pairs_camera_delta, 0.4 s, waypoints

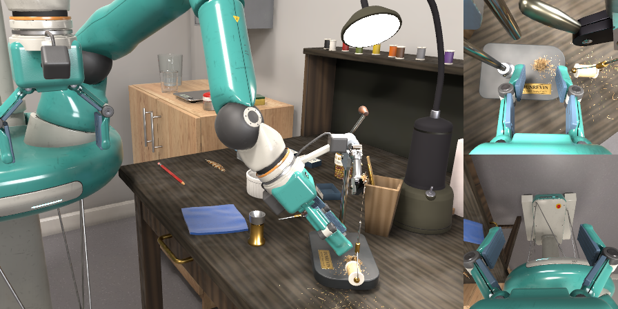R -211 -1 527, -1 95 32, -87 15 -48, 96. L 165 126 676, 66 73 19, -8 32 -95, 42. Camera 401, 1 -95 -32

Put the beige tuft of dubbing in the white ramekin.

R: position x=+0 y=+0 z=+0 | L: position x=+27 y=+33 z=+9 rotation rx=-0.1 ry=+0.1 rz=-0.1
